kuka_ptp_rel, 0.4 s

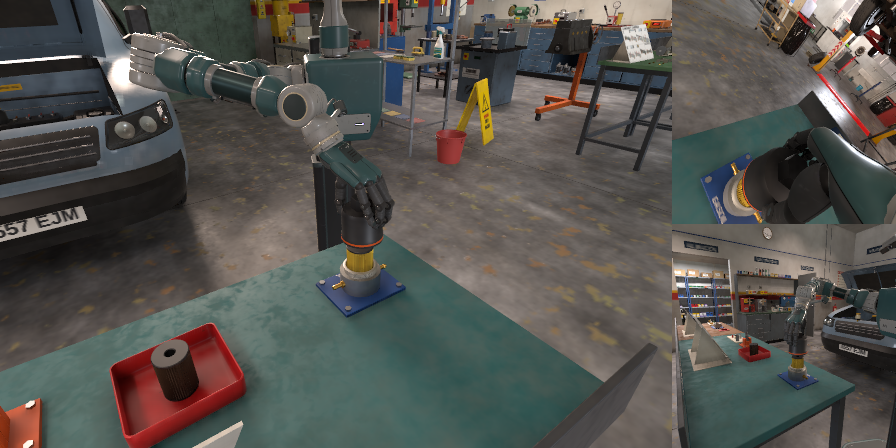R joints 115 41 -113 110 -83 42 -167, 516 -11 180, 0 0 -100, 58 82 0, 73, tips 15 5 125, 21 93 126, 4 93 125, -13 89 121, -28 89 109. Torso joints 681. Base. Camera 1160 -119 531, -86 8 -50, 11 99 -3

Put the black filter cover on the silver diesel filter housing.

PTP_REL {A1 -0.74, A2 0.05, A3 -0.48, A4 0.26, A5 -1.20, A6 -0.76, A7 0.52}
GRIP(58.4)
